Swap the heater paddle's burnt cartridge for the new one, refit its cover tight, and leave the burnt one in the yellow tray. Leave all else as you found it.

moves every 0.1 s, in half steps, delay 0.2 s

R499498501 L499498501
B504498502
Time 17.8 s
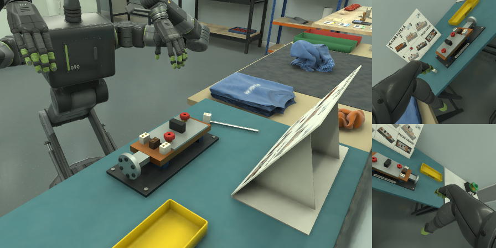C530 R408558427500600500561500421096t515488623i521606624m504606625r487607622l472604602e338565436 L481581501500600500439500579096t515512623i521394624m504394625r487393622l472396602e511577567

B513495508
B525489515
B537484522
B547481528
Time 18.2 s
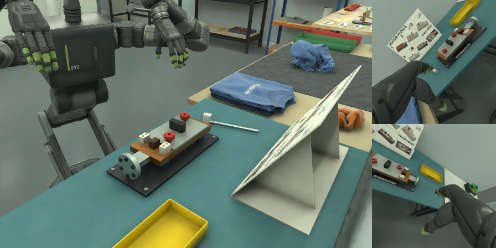C530 R412558424500600500563500422096t515488623i521606624m504606625r487607622l472604602e342565430 L483580499500600499437501578096t515512623i521394624m504394625r487393622l472396602e512577565

B554479532
B556477534
B557477534
B553478532
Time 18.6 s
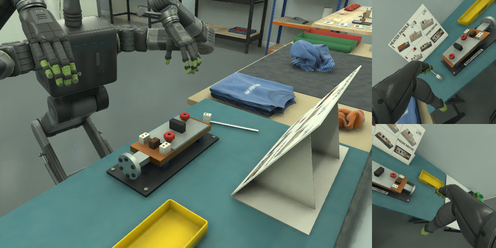C530 R431559403500600501569501428096t515488623i521606624m504606625r487607622l472604602e361565405 L496581485500600500431500572096t515512623i521394624m504394625r487393622l472396602e518577554

B547481528
B537485523
B526489516
B514494508
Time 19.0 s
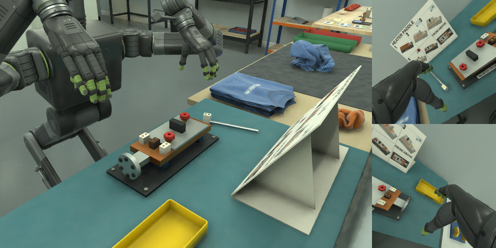C530 R452559386499600501576501435096t515488623i521606624m504606625r487607622l472604602e380565383 L509581473500600500424500565096t515512623i521394624m504394625r487393622l472396602e524577545

hold
hold
hold
hold
